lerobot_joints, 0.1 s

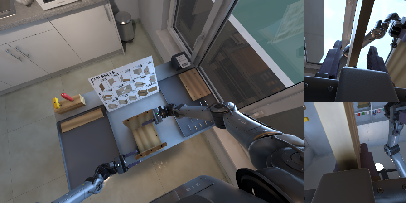R joints 30 24 -93 48 8 66 -144, 372 -26 124, 1 100 0, -100 1 0, 20. L joints 24 40 -112 71 29 57 -144, 193 84 123, -2 -100 -1, 100 -2 -1, 47. Torso joints 658. Base. Camera 208 -21 963, 30 -13 -94, -40 -92 0
{"right_j1.pos": 30.2, "right_j2.pos": 23.6, "right_j3.pos": -93.1, "right_j4.pos": 47.7, "right_j5.pos": 7.8, "right_j6.pos": 65.6, "right_j7.pos": -144.1, "right_grip.pos": 21, "left_j1.pos": 24.4, "left_j2.pos": 40.0, "left_j3.pos": -111.6, "left_j4.pos": 71.4, "left_j5.pos": 29.1, "left_j6.pos": 57.0, "left_j7.pos": -144.4, "left_grip.pos": 50, "t1.pos": 658.4, "forward.pos": 0.0, "left.pos": 0.0, "turn_left.pos": 0.0}

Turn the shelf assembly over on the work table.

{"right_j1.pos": 30.3, "right_j2.pos": 23.7, "right_j3.pos": -93.1, "right_j4.pos": 47.9, "right_j5.pos": 7.7, "right_j6.pos": 65.8, "right_j7.pos": -143.9, "right_grip.pos": 0, "left_j1.pos": 24.8, "left_j2.pos": 37.8, "left_j3.pos": -112.0, "left_j4.pos": 71.8, "left_j5.pos": 28.5, "left_j6.pos": 54.2, "left_j7.pos": -144.8, "left_grip.pos": 50, "t1.pos": 658.6, "forward.pos": 0.1, "left.pos": 0.1, "turn_left.pos": 0.0}
